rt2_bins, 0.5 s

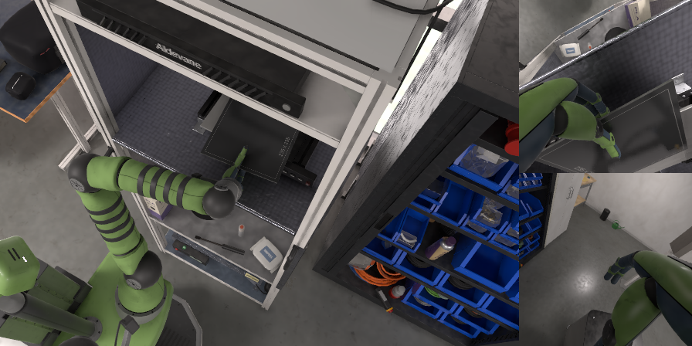R 360 13 980, 0 0 -100, 100 0 0, 118, tips 15 -28 141, 23 110 144, 6 110 144. L 212 607 824, -12 98 -14, -3 13 99, 30, tips 15 -19 147, 23 -63 144, 6 -64 144. Camera 453 82 1891, -15 42 -90, 88 46 7

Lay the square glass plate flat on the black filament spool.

0 128 128 128 128 128 128 0 128 128 128 128 128 128 128 128 128 126 129 128 138 130 126 198 128 125 128 128 130 128 128 131 128
